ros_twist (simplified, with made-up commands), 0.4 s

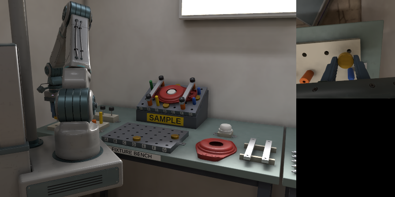R 78 499 69, 0 0 -100, -62 79 0, 33. Base. Camera -141 -925 455, 44 87 -22, 89 -45 0

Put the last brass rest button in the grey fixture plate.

twist: {linear: {x: 0.183, y: -0.118, z: 0.050}, angular: {x: 0.00, y: 0.00, z: 0.00}}
gripper: {position: 0.000}
cmd_vel: {linear: {x: 0.000, y: 0.000}, angular: {z: 0.000}}
